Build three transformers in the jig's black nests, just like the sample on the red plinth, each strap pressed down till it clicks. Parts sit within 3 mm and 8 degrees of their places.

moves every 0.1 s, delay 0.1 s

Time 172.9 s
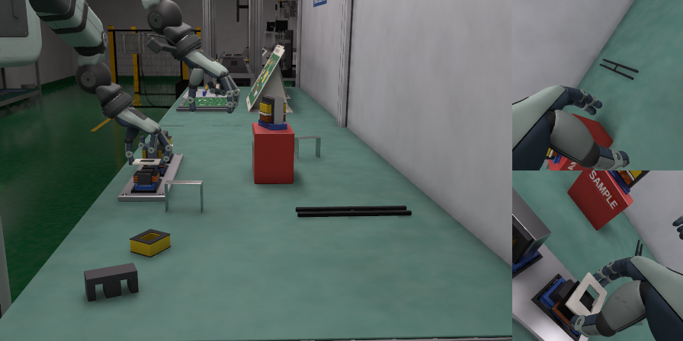C515 R442570520499600500600501506052t513508604i519573606m505573605r492536548e408478467 L478540514499600499401500511065t512500604i520422605m505422605r492466555e441439559

hold
hold
hold
hold
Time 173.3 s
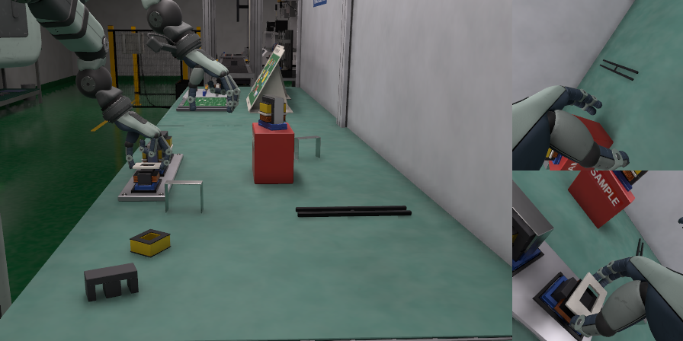C515 R442571519500600500600500505052t513508604i519573606m505573605r492536548e408480467 L478539514500600499401500511065t512500604i520422605m505422605r492466555e441439559

hold
L498500499
R498499498
L498500499
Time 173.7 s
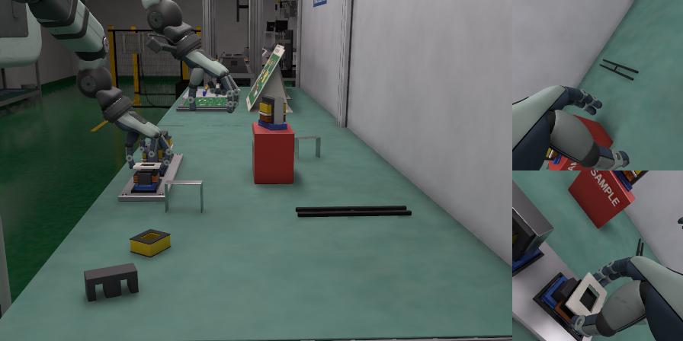C515 R442571519500600500600500505052t513508604i519573606m505573605r492536548e408480467 L478540514500600499401500511065t512500604i520422605m505422605r492466555e441439559

L498499499
hold
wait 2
R497500500501499499500
R496501500
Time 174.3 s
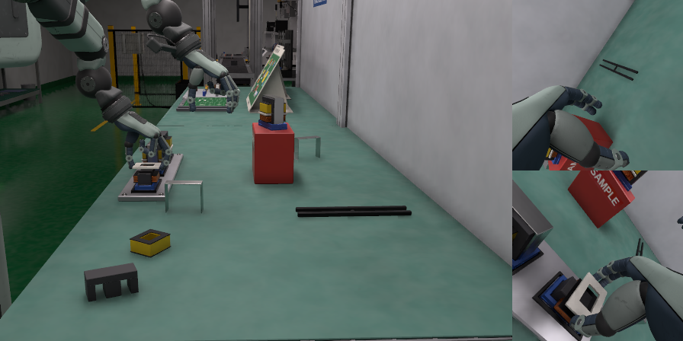C515 R442571519500600500600500506052t513508604i519573606m505573605r492536548e408480466 L478540514500600499401500511065t512500604i520422605m505422605r492466555e441439558

R497503500t500507500i501497500m500497500
R498504500
R498505500
R498505500
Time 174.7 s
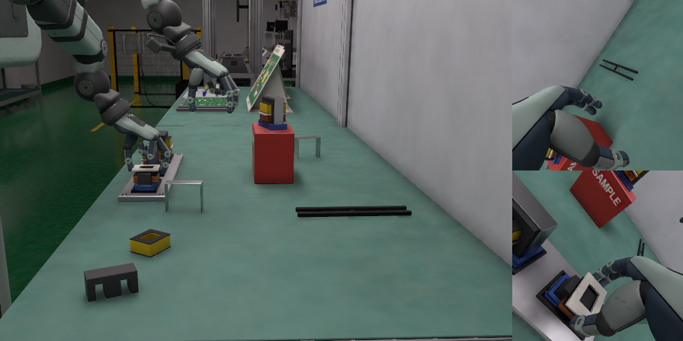C515 R442573519500600501600500506053t513508604i520573605m505573605r492536548e408481466 L478540514500600499401500511065t512500604i520422605m505422605r492466555e441439558

R499505500
R499503500
hold
hold
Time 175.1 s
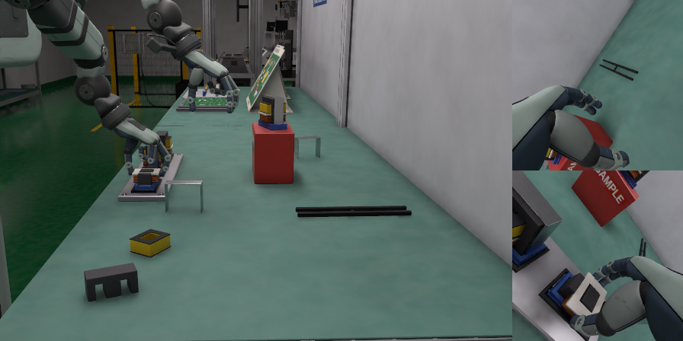C515 R442575519500600501600500506053t513508604i520573605m505573605r492536548e408482466 L478540514500600499401500511065t512500604i520422605m505422605r492466555e441439558

R498500500t500505500i500498500e500505496
R498501500t500502500i500499500m500499500e500508494
Rt500499500i500501500m500501500
hold
R498498500t500499500i500501500m500501500
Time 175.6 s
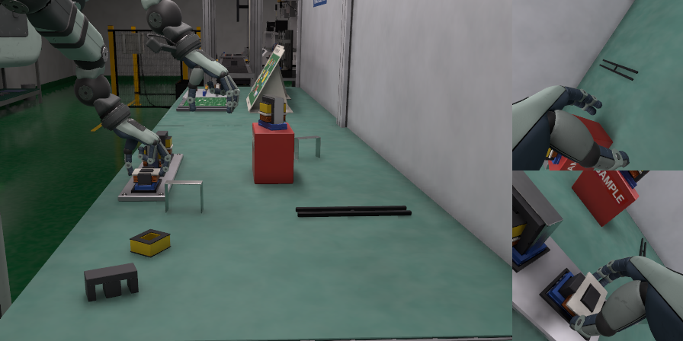C515 R442575519500600501600500506054t512507604i520574605m505574605r492536548e407484465 L478540514500600499401500511065t512500604i520422605m505422605r492466555e441439558

R498497500t500499500i500501500m500501500e499504495 L498500499500501500500
R498495499t500497500i500503500m500503500e499504493 L496503492
R499493498t500492500i500507500m500506500r500499502 L494506483500502500500
R498486497m500506500r500499504 L492510474501503500500
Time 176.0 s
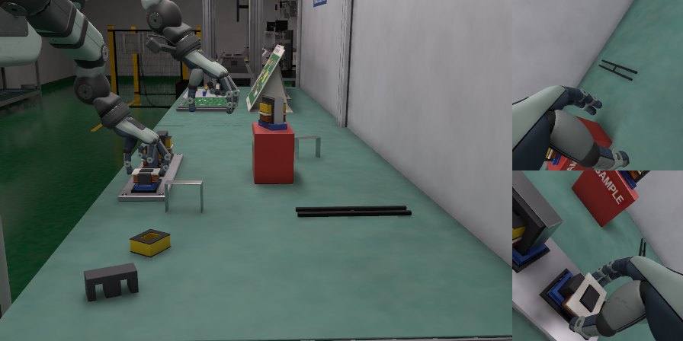C515 R441574519500600501600500506057t512506604i520575605m505575605r492536548e407485464 L477540513500600499401500512065t512500604i520422605m505422605r492466555e442439557

R496479494i500503500r500499505 L490513470501504499500
R490481482r500499504 L489515468500505499500
R483488469r500499503 L489514467499505500500
R478498459e490488464 L489514466500505500500
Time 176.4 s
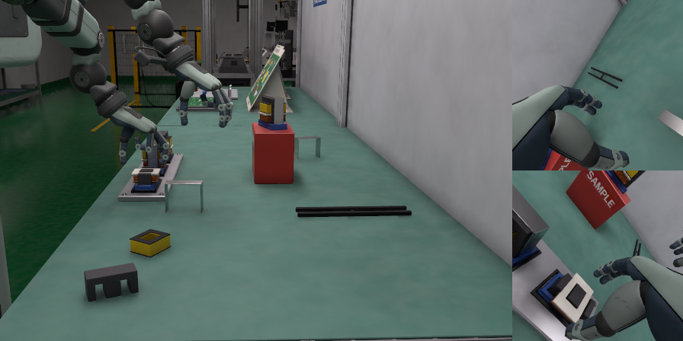C515 R440567516500600501600500506070t512499604i520581606m505581605r492534553e407480460 L474546501500600500401500517065t512500604i520422605m505422605r492466555e441444546

R475505455 L489514466500506500500
R474510452r500500501 L489514466500506500500
R475512451 L490513467500506500500
R475513452e469506448 L490513467500506499500
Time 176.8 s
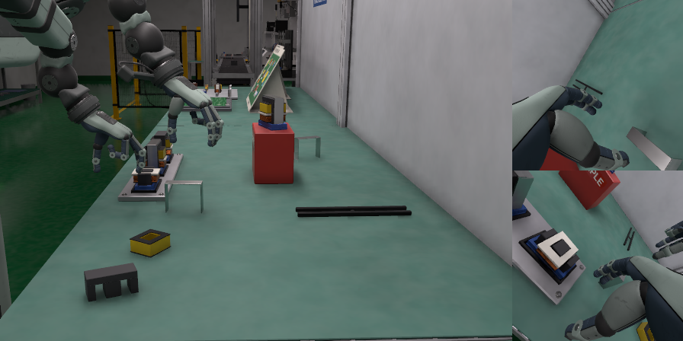C515 R431569497501600501600499506070t512498604i520581606m505581605r492534555e401476444 L471552487499600500403500525065t512500604i520422605m505422605r492466555e440450535

R474513454 L490513467500506499500
R476512459 L490514467500506500500
R481509466 L490515468499506500500
R486507475 L490514470499506500500
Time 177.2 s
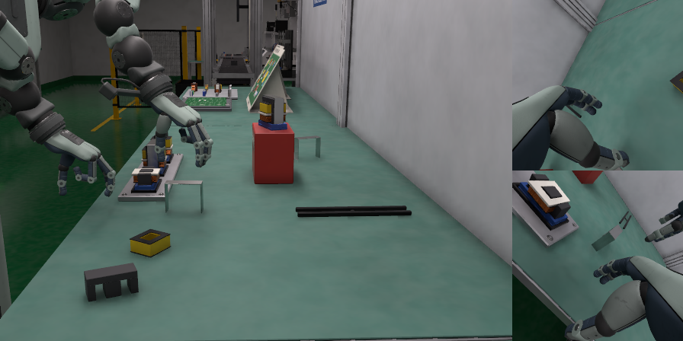C515 R421574478500600501600500506070t512498604i520581606m505581605r492534555e387479424 L467558472500600500406500533065t512500604i520422605m505422605r492466555e436458525

R490506483 L490514470500506500500e494527483
R495503492 L491514469500505500500e498533488
L491514469499505500500e497534489
L491514470499505499500e493534488
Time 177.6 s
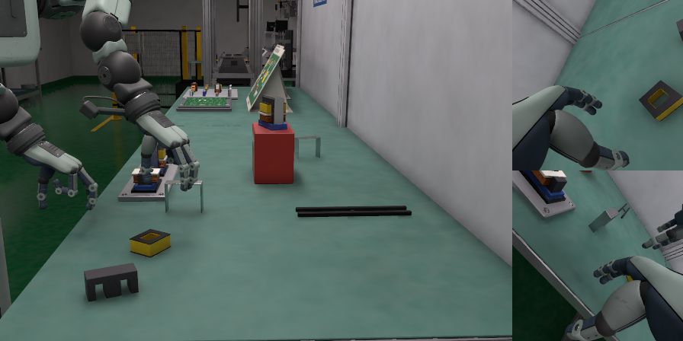C515 R416577470500600501600499506070t512498604i520581606m505581605r492534555e379480416 L463564459500600500409499541065t512500604i520422605m505422605r492466555e434468518

L491514470500505499500e490537488
L491516473500504500500e487537488
L493518478500503500500e485535490
R499500501 L496516487e487526493
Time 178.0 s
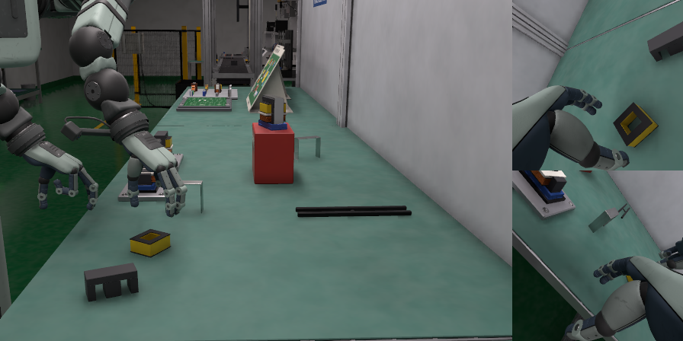C515 R417577470500600501600500506070t512498604i520581606m505581605r492534555e379480416 L460571446500600501412500547065t512500604i520422605m505422605r492466555e430483513

L499513497e492518496
L500507502
hold
hold
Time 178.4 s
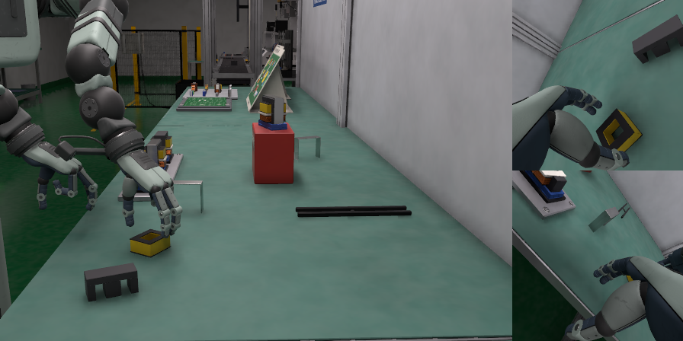C515 R417577469500600501600500506070t512498604i520581606m505581605r492534555e379480416 L459577442500600501413500548065t512500604i520422605m505422605r492466555e427490511

L499499501
hold
hold
hold
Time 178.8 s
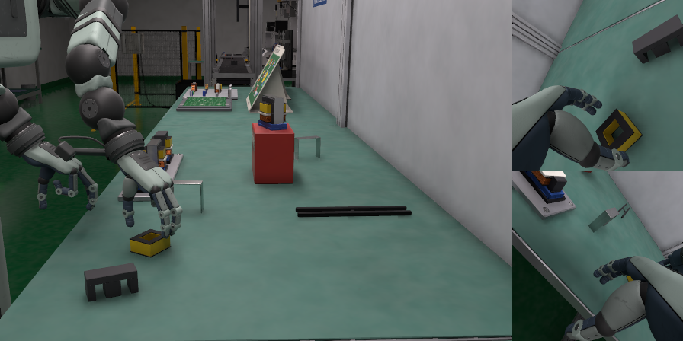C515 R417577469500600501600500506070t512498604i520581606m505581605r492534555e379480416 L459577442500600500413500548065t512500604i520422605m505422605r492466555e426491511

hold
R500499502 L500499503
R500499503 L500499504
L500498504
R500500503
hold
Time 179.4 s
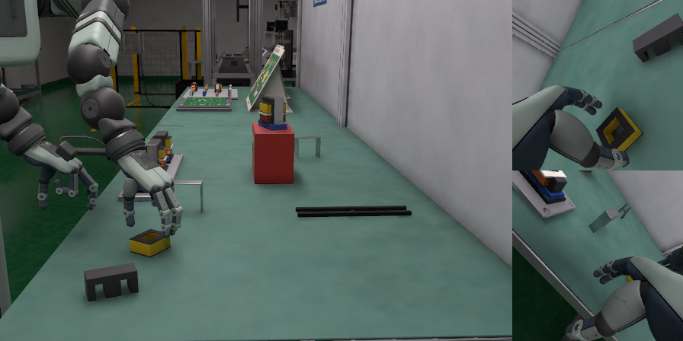C515 R417577470500600501600500506070t512498604i520581606m505581605r492534555e379480416 L459577443500600500413500548065t512500604i520422605m505422605r492466555e427490511

hold
R500499501t500502500i499498500m500498500 L499507502t500496500i500503500m500503500
Rt500506500i499495500m500494500 L499515502t500492500i500506500m500506500
Rt500509500i500492500m500491500 L499515502t500489500i500509500m500509500e496518501
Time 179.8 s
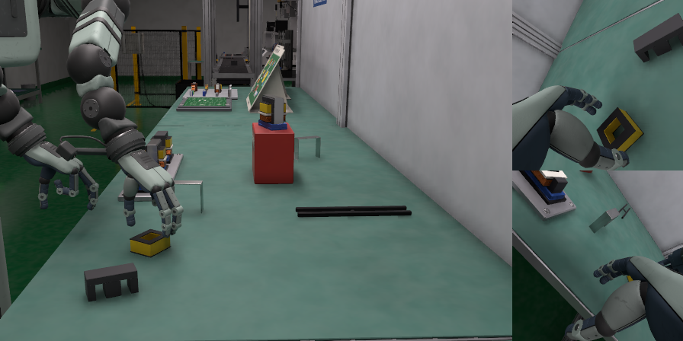C515 R417577470500600501600500506069t512499604i520580606m505581605r492534555e379480416 L459577443500600500412500548064t512499604i520423605m505423605r492466555e427491511

Rt500505500i500491500m500495500 L500510502t500489500i500511500m500510500e497513502
Rt500504500i500496500m500495500 Lt500489500i500511500m500511500e498507501
Rt500501500i500501500m500499500 Lt500499500i500501500m500502500
Rt500505500i500499500m500497500r500500499 Lt500494500i500501500m500501500
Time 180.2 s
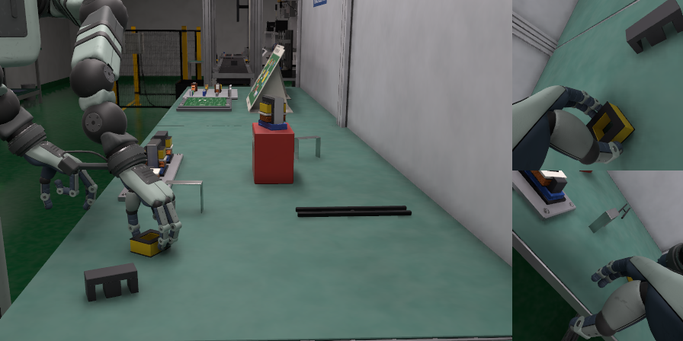C515 R417577470500600501600500506054t512506605i520571606m505573605r492534555e379480416 L459582443500600500413500548041t513487604i520435605m505434605r492466555e426496511

Rt500501500i500499500m500499500r499500500 Lt501485497i499505499m500505498r500500498
Ri500501500r499500500 Lt502477495i499510498m500510497
R500499500500501500500t500505500i500498500m500497500r500500499 L499498501t502480495i499511498r500500497
R501498492500503500500t500501500i500499500m500499500r501500500 L499494502t502478495i499513498m499513497
R502496483500506500500t500502500i500499500m500499500 L499488503500501500500i499513498r500500498
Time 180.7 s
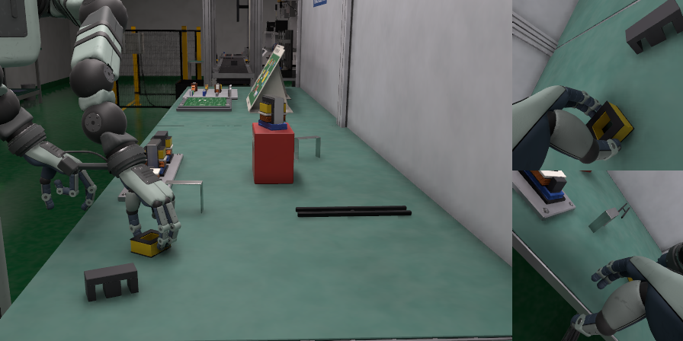C515 R417577470500600501600500505048t512510605i520571606m505570605r491534555e379480416 L459582443500600500413500548038t513484604i520435605m506434605r492466553e426496511

R502495476500509500500t500499500i500499500r500500501e486495490 L503479508500504500500r500500498
R501495473500510500500e484496489 L506473516500508500500m500511497r500500498
R503495471500511500500e485493491 L512470532499512500500
R504494472499512501500e489493494 L514473548499516500500r500499498
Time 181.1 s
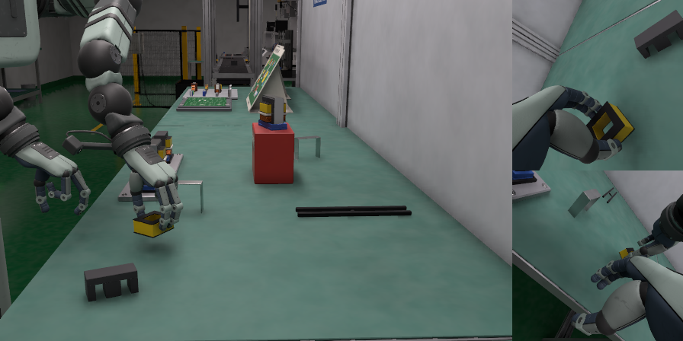C515 R418575459501600502600499493047t512510605i520570606m505570605r492534556e374478413 L461574447500600500417500555037t513485604i520435605m505435605r492466550e432488516

R504494474499513501500e491492496 L512477560500519500500
R504494474499514500500 L504482565501522501500
R504494473499514500500 L493485565500523501500t501477494r500499498
R504494472500514500500 L483488565500524501500
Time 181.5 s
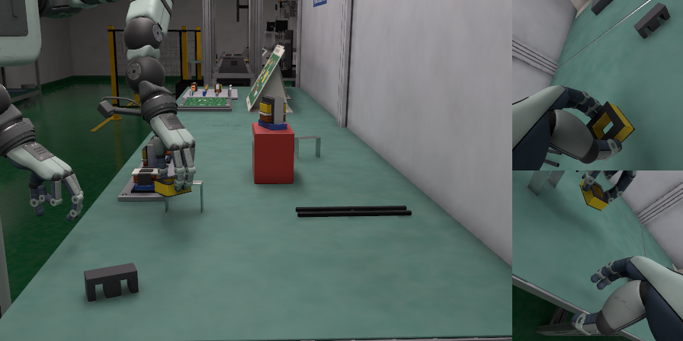C515 R420573447500600501596500474047t512510605i520570606m505570605r492534556e370474410 L464565471500600500436500576037t513485604i520435605m505435605r492465548e449471539

R507494472500514500500 L476488563500524500500
R510494472500514500500 L473489561500524500500
R512494474499514500500 L471490560500523501500e500491563
R514494475499515500500 L471492559500522501500e496495563
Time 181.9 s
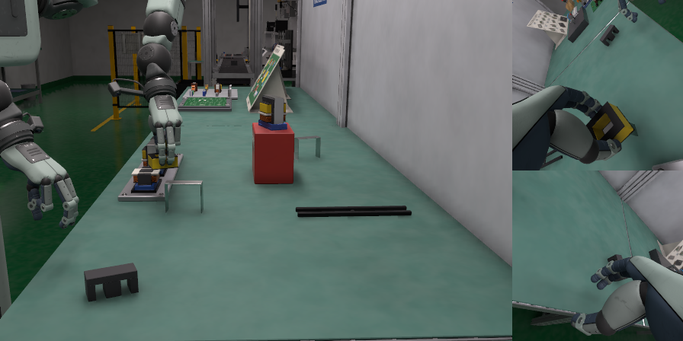C515 R424571435500600501589500455047t512510605i520570606m505570605r492534556e368472410 L454560496501600500465500594037t512485604i520436605m505435605r492465547e453461565

R516493476499515500500 L472497555500519500500e493501557
R517493477500515500500 L475504548500516500500e492506547
R518494478500514500500 L481514532501512501500e496513527
R521495480500514500500 L489520517501508501500e501518509
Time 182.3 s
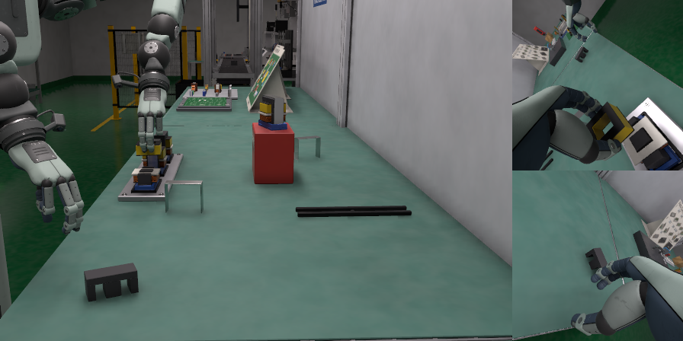C515 R431568425500600501577500436047t512510605i520570606m505570605r492534556e371471412 L443560518500600500489501599037t512485604i520436605m505435605r492465547e451461589

R522495480499514500500 L495519506e504516498
R522496481499514500500 L499513501500501500500e504510495
R522496483500513500500 L499506500
R522497483500513500500
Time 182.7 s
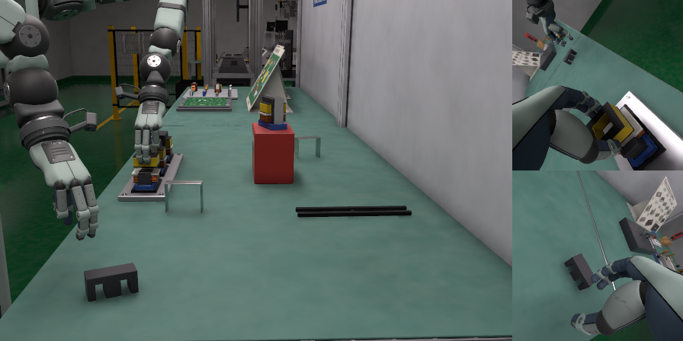C515 R441567417500600500563500422047t512510605i520570606m505570605r492534556e378472416 L442567520500600500495500600037t512485604i520436605m505435605r492465547e451467592

R522500483499512500500
R522504483499511500500
R519511484500510500500
R515516487500509500500
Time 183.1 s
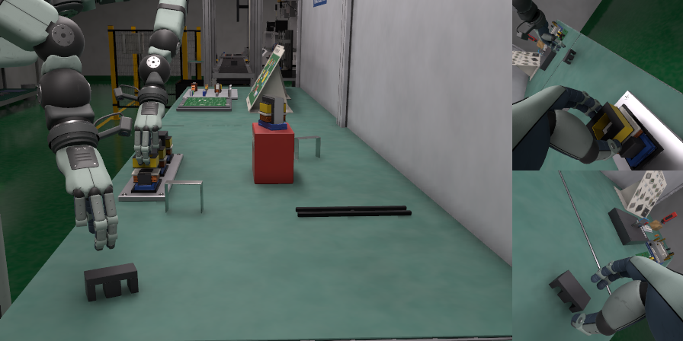C515 R451568410500600500549500413047t512510605i520570606m505570605r492534556e386475423 L442568520500600500495500600037t512485604i520436605m505435605r492465547e452467591

R507516492500506499500
R501512497 L499499500
R498506500
R498502500499500500500
